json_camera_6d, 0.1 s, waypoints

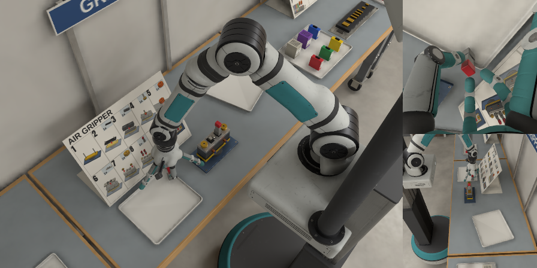R -117 124 1324, -1 59 81, -42 -74 53, 36, tips 0 -26 146, 112 -36 130, 15 21 146, -16 22 146, -112 -37 129. Base. Camera 1217, 1 -58 -81
{"arm": {"position": [-0.117, 0.124, 1.324], "rotation": [-0.909, 0.333, -0.252, -0.418, -0.739, 0.529], "gripper": 0.036, "thumb": [0.000, -0.026, 0.146], "index": [0.112, -0.036, 0.130], "middle": [0.015, 0.021, 0.146], "ring": [-0.016, 0.022, 0.146], "little": [-0.112, -0.037, 0.129]}, "base": [0.000, 0.000, 0.000]}

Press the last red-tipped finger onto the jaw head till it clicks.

{"arm": {"position": [-0.117, 0.125, 1.326], "rotation": [-0.909, 0.336, -0.247, -0.417, -0.743, 0.523], "gripper": 0.037, "thumb": [0.000, -0.025, 0.146], "index": [0.114, -0.037, 0.128], "middle": [0.015, 0.020, 0.146], "ring": [-0.016, 0.022, 0.147], "little": [-0.112, -0.037, 0.130]}, "base": [0.000, 0.000, 0.000]}
